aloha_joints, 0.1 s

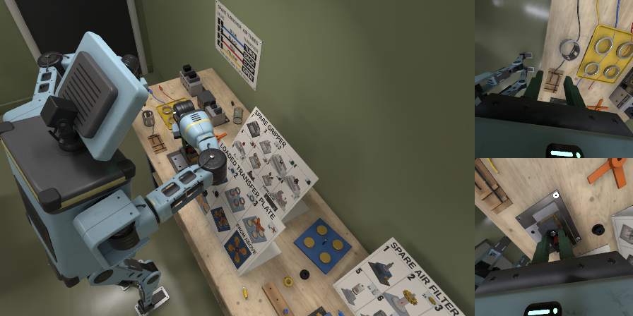R joints 102 4 -93 81 -91 86 16, 460 44 102, 0 0 -100, 87 -49 0, 18. L joints 105 66 -85 117 94 -96 -51, 401 325 172, 1 0 -100, 98 -21 1, 41. Torso joints 494. Base. Camera -39 -719 1170, 45 42 -79, 73 -68 6
[1.840, 1.159, -1.479, 2.047, 1.641, -1.669, -0.892, 0.38, 1.784, 0.074, -1.629, 1.406, -1.580, 1.508, 0.276, 0.17, 0.494, 0.000, 0.000, 0.000]

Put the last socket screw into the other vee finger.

[1.840, 1.159, -1.479, 2.047, 1.641, -1.669, -0.892, 0.38, 1.784, 0.074, -1.629, 1.406, -1.581, 1.509, 0.277, 0.22, 0.494, 0.000, 0.000, 0.000]
